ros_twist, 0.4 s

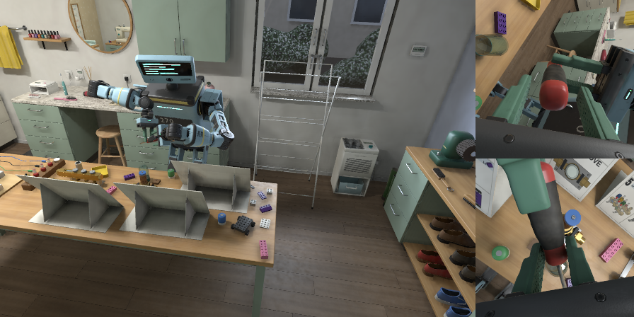R 437 -5 296, 48 21 -85, 77 -56 30, 26. L 466 51 327, -39 -78 -49, -51 -26 82, 56. Base. Camera 1727 797 1057, -84 -18 -52, -23 97 3

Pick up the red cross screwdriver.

right_twist: {linear: {x: 0.000, y: 0.000, z: 0.000}, angular: {x: 0.00, y: 0.00, z: 0.00}}
right_gripper: {position: 0.000}
left_twist: {linear: {x: -0.028, y: -0.064, z: -0.039}, angular: {x: 0.00, y: 0.00, z: 0.00}}
left_gripper: {position: 0.056}
cmd_vel: {linear: {x: 0.000, y: 0.000}, angular: {z: 0.000}}
